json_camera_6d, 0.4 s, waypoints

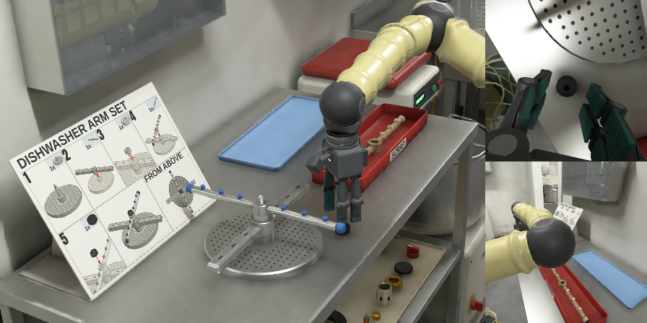R 202 95 1645, 5 89 45, -32 -42 85, 50. Camera 906, -6 -89 -46
{"arm": {"position": [0.202, 0.095, 1.645], "rotation": [-0.947, 0.190, -0.259, -0.317, -0.415, 0.853], "gripper": 0.050}}

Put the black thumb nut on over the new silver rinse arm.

{"arm": {"position": [0.204, 0.106, 1.651], "rotation": [-0.989, 0.111, -0.098, -0.137, -0.443, 0.886], "gripper": 0.048}}
